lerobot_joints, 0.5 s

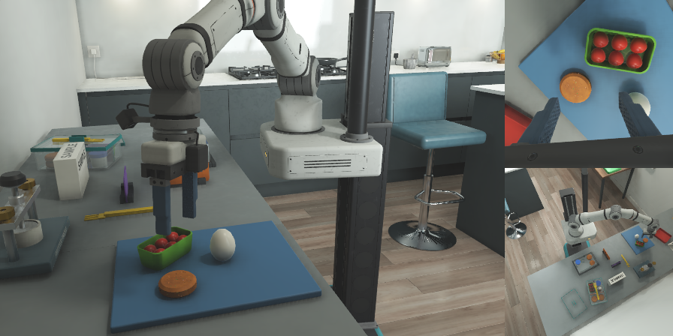R joints -66 57 53 0 64 90, 365 677 112, 5 9 -99, -40 -91 -10, 68. Torso joints 552. Base. Camera 291 1267 383, -7 -95 -32, -100 7 -2
{"j1.pos": -65.8, "j2.pos": 57.5, "j3.pos": 52.6, "j4.pos": -0.2, "j5.pos": 63.9, "j6.pos": 89.6, "grip.pos": 62, "t1.pos": 552.4, "forward.pos": 0.0, "left.pos": 0.0, "turn_left.pos": 0.0}

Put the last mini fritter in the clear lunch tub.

{"j1.pos": -66.6, "j2.pos": 66.1, "j3.pos": 41.9, "j4.pos": -0.2, "j5.pos": 65.5, "j6.pos": 90.4, "grip.pos": 62, "t1.pos": 552.4, "forward.pos": 0.1, "left.pos": 0.0, "turn_left.pos": 0.0}
